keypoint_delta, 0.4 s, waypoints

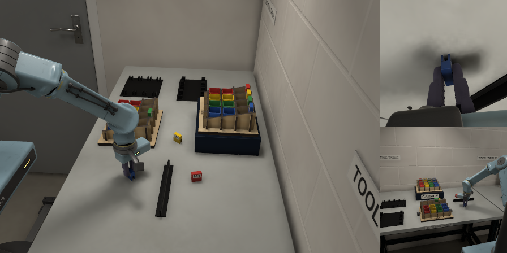R -175 703 807, 0 100 0, 71 0 71, 12. Base. Camera 731, 1 55 83, 100 -2 0

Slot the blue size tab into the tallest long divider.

R500494500508500508492500492 B500500500
